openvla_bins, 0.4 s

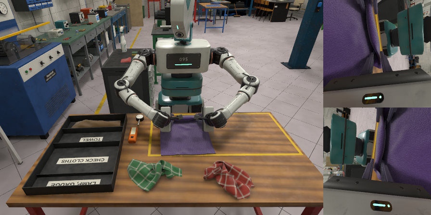R 60 64 1182, 26 1 97, 1 100 -2, 24. L 216 62 1179, -19 1 98, -1 -100 1, 24. Base. Camera 1535, -2 -85 -53

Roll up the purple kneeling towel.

128 131 118 127 128 128 65 128 130 118 125 128 128 66 128 128 128
